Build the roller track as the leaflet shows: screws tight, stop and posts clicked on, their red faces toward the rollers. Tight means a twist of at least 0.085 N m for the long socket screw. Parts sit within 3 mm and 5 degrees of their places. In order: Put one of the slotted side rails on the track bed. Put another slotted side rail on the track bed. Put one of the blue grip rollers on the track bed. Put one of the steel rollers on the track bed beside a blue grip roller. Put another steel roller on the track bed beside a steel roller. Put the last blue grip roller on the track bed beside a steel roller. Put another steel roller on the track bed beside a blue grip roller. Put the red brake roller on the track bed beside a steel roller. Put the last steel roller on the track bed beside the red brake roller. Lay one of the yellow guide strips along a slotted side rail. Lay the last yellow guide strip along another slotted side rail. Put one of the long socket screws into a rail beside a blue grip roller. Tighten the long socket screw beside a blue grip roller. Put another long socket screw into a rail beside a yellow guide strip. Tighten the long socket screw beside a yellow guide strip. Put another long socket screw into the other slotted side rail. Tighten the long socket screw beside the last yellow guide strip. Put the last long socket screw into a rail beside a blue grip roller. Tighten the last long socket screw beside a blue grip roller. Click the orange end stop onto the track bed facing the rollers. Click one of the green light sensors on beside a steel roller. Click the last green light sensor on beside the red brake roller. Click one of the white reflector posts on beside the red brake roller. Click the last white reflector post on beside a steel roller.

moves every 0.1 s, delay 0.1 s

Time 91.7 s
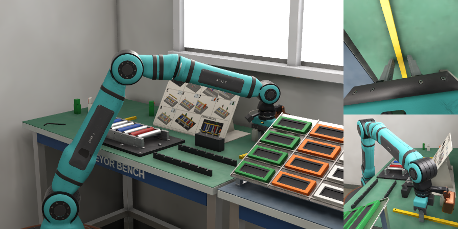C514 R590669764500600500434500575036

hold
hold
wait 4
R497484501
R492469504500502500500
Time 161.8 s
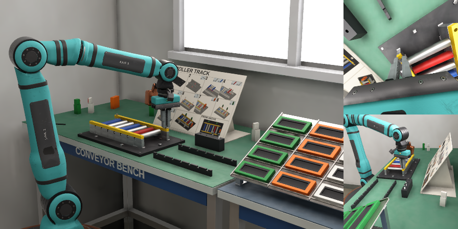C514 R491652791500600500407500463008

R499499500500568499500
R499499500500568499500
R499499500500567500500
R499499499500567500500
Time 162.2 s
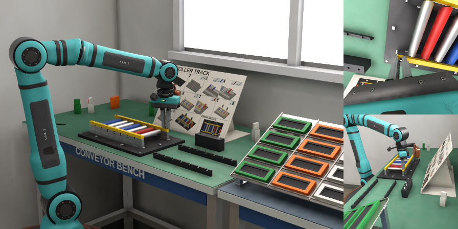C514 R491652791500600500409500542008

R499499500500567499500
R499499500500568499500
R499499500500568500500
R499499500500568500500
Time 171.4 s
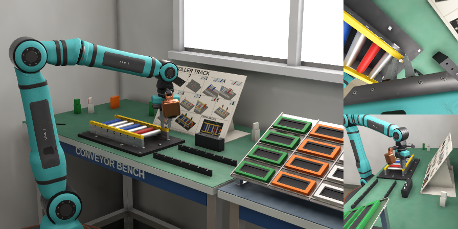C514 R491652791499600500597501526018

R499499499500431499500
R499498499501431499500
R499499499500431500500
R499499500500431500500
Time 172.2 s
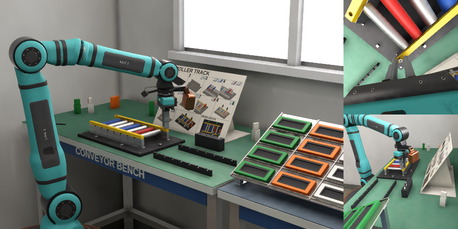C514 R491652791500600500476500597018

R500499499500430500500
R500499500500430500500
R500499500501431500500
R499499500501431500500
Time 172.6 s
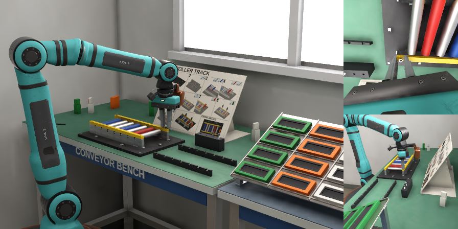C514 R491652791500600500407500538018

R499499499500431500500
R499499499500431500500
R499499500500431500500
R499499500500431500500
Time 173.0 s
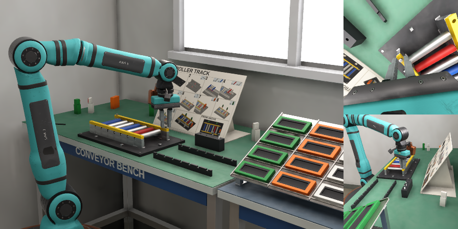C514 R491652791500600500410500457018

R499499500500431500500
R499499499500431500500
R500499499500430500500
R500499500499434500482
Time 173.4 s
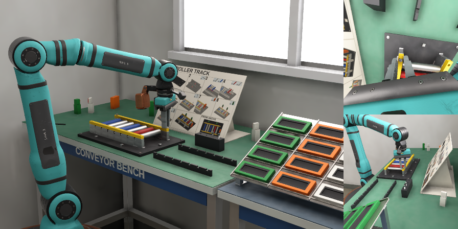C514 R491652791500600501470501405018

R500499500499453500500
R499499500
R499499500500493500500
hold
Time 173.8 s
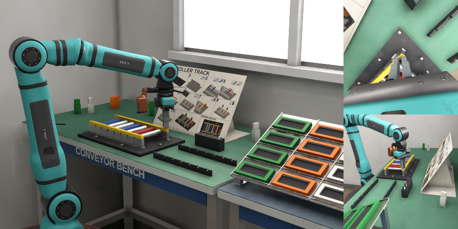C514 R491652791500600500521500402008

hold
hold
R499499500500523500500
R499499500500546500500
R499499500500565500500
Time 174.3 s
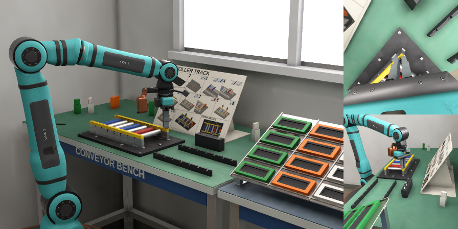C514 R491652791500600500517500401008

R499499500501569500500
R499499500501569500500
R499499500501569500500
R499499500500569500500
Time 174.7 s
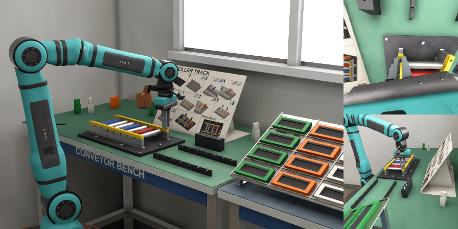C514 R491652791500600500442500419008

R499499500500569500500
R499499500500569499500
R499499500500569499500
R499499500500570499500
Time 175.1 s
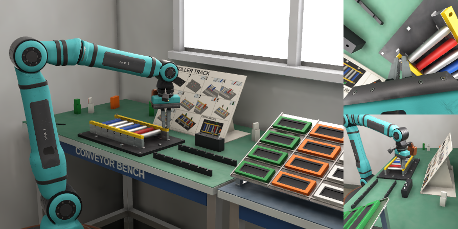C514 R491652791499600500401499488008

R499499500500570499500
R499499500500570499500
R499499500500569499500
R500499500500569499500
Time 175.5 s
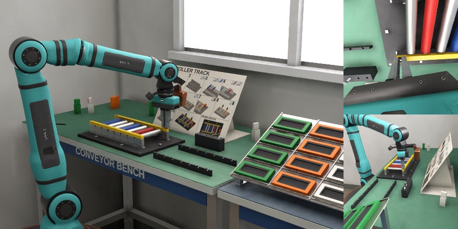C514 R491652791500600500424500565008

R500499500500569500500
R500499500500569500500
R500499500500569500500
R500499500500569499500
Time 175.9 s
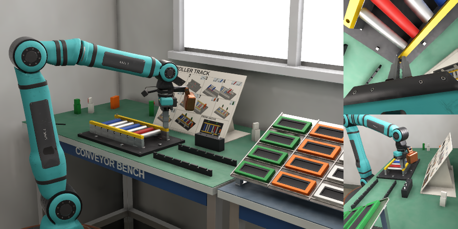C514 R491652791499600500497500600008

R500499500500569499500
R500499500500569500500
R499499500500570500500
R499499500500570500500
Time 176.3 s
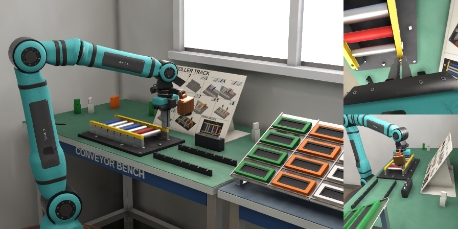C514 R491652791500600501571500570008

R499499499499570500500
R499499499500569501500
R499499499500569501500
R499499499500569501500
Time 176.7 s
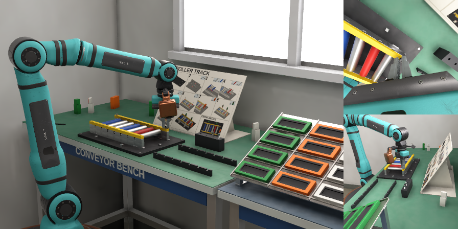C514 R491652791501600500600499494008

R499499499500565501510
R499499500500546500500
R499499500500524500500
hold
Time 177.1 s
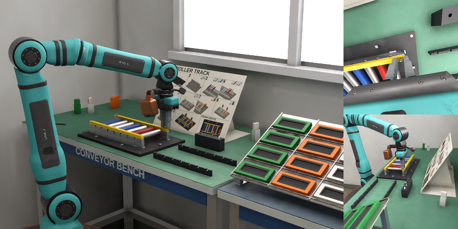C514 R491652791500600500568500427018

R499499499500497501500
R499499499500477500500
R500499500500455500500
R500499500500438500500
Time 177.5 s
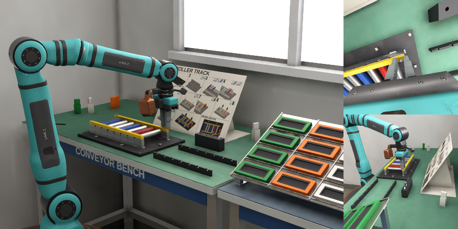C514 R491652791500600500568500427018

R499499500500432500500
R499499500500430500500
R499498499500430499500
R499499500500430499500
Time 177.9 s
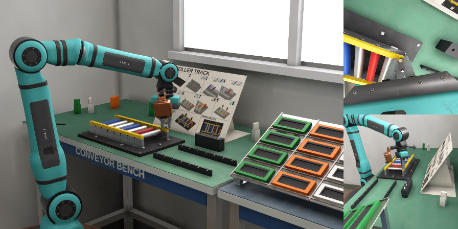C514 R491652791500600500600500495018

R499499499500431499500
R499499500500431500500
R499499499500431500500
R499499500500431500500
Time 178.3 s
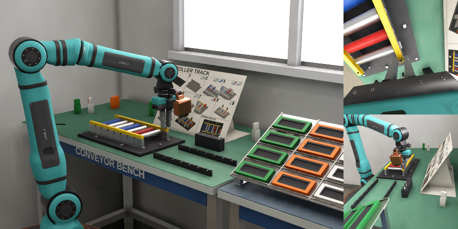C514 R491652791500600500571500570018

R499499499500431500500
R499499500501431500500
R500499500501430500500
R500499500501430500500
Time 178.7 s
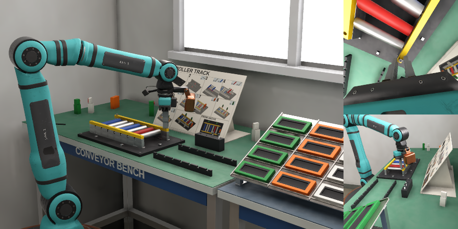C514 R491652791500600500496500600018

R499499499500430499500
R499499499500431500500
R499499499500431500500
R499499500500431500500
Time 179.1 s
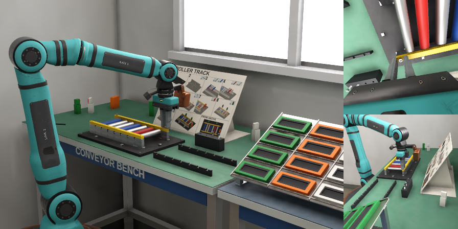C514 R491652791500600500423500564018

R499499500501431500500
R499498500500431500500
R500499499500431500500
R500499499500431500500
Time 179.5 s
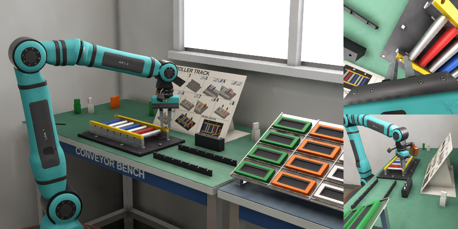C514 R491652791500600500401500487018

R499499499500430500500
R499499500500430500500
R499499500499431500500
R499499500499431500500
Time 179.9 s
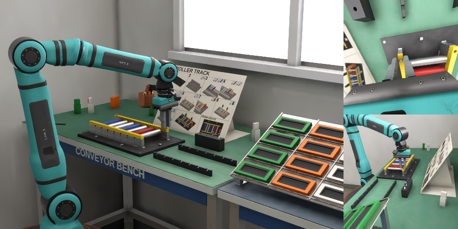C514 R491652791500600500443501418018

R499499500499435500482
R499499500500453500500
hold
hold
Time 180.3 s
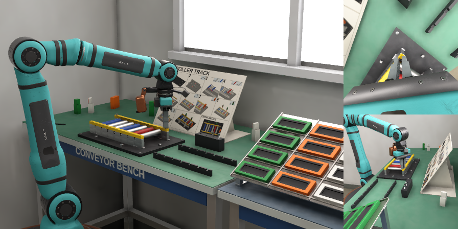C514 R491652791500600500515500401008

hold
hold
R500499500500523500500
R500499500500546500500
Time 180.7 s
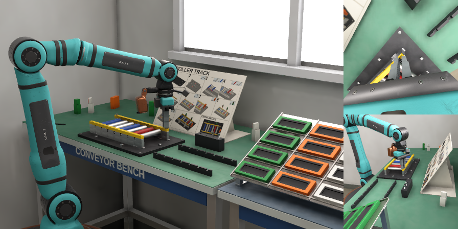C514 R491652791500600500521500402008

R499499500500565500500
R499499500500569500500
R499499500501570500500
R499499500501569500500
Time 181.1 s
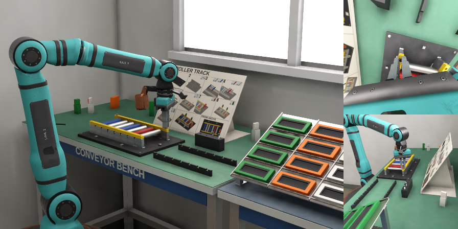C514 R491652791500600499460499408008

R499499500501569499500
R499499500500569499500
R499499500500570499500
R499499500500570500500
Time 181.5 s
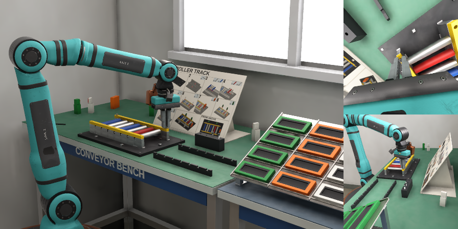C514 R491652791500600500405500467008

R499499500501569500500
R499499500501569500500
R499499500500569500500
R499499500500569500500
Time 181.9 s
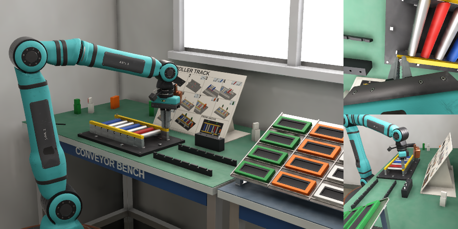C514 R491652791500600500412500548008

R499499500500569500500
R499499500500569500500
R499499500500570500500
R499499500500570500500
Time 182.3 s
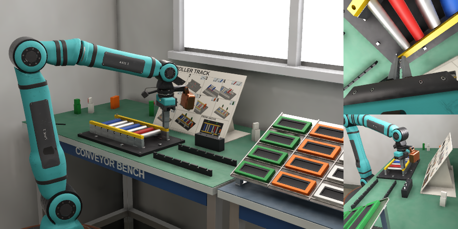C514 R491652791500600500476499597008

R499499500499570500500
R499499500499569500500
R499499500500569500500
R499499500500569500500
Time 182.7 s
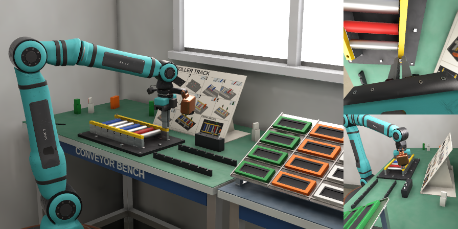C514 R491652791500600500556500583008

R499499500500569500500
R499499500500569500500
R499499500500569500500
R499499500500569500500
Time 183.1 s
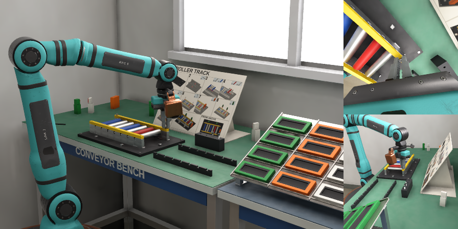C514 R491652791500600500599500515008

R499499500501569500500
R499499500501566500510
R499499500501547500500
R499499500500521501500
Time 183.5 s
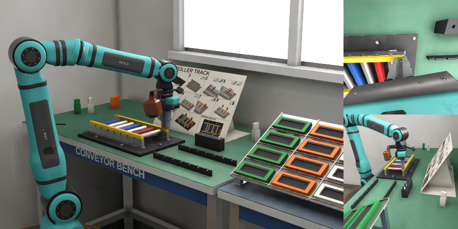C514 R491652791501600500578499438018

R499499500500484501500
R500499500500455500500
R500499499500437500500
R499499499500431500500
